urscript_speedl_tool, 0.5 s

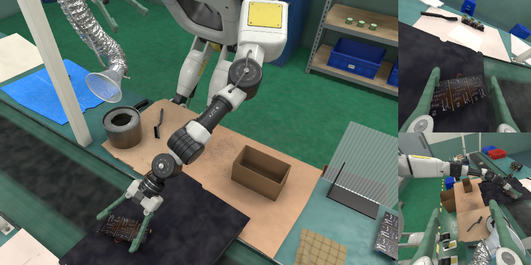R -235 484 1003, 69 50 -53, -62 2 -78, 124. L -243 859 417, -60 61 -52, -75 -22 62, 124. Camera 1658, 0 72 69, 100 0 0

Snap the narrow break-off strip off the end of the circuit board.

speedl(in_tool([0.000, 0.000, 0.000, 0.00, 0.00, 0.00]), a=5) # right
rq_move(0) # right
speedl(in_tool([-0.072, 0.010, -0.069, -0.31, -0.32, 0.45]), a=5) # left
rq_move(0) # left
